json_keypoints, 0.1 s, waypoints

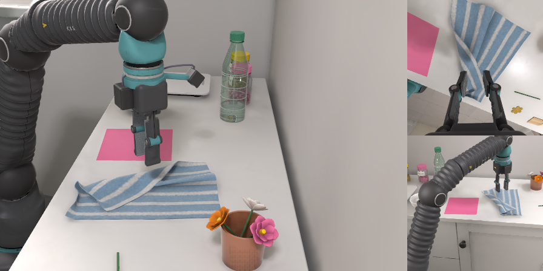R 476 -334 81, 1 1 -100, 56 -83 0, 30. Camera 595 -1049 460, -3 90 -43, 100 5 3
{"arm": {"points": [474.9, -335.2, 200.8, 462.0, -313.5, 80.8, 490.4, -355.0, 80.8]}}

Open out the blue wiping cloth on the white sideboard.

{"arm": {"points": [436.8, -405.3, 190.4, 418.1, -389.1, 70.3, 456.7, -421.3, 70.5]}}
